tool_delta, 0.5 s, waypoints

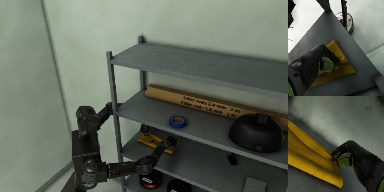R 163 1338 1627, 25 88 41, 46 -48 75, 0, tips 20 40 125, 27 55 126, 3 49 124, -13 47 122, -28 49 109. L -34 1334 1783, 25 91 34, 46 -42 79, 0, tips 15 -37 125, 22 -51 126, 4 -51 125, -13 -47 122, -28 -49 110. Camera 1371, -2 48 88, 100 4 0

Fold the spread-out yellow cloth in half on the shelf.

R500499499500500500500t499534483i492481492m502493496r500500500l500500500 L500503502500500500501t504467484i496520491m501509496r500500500l500500500
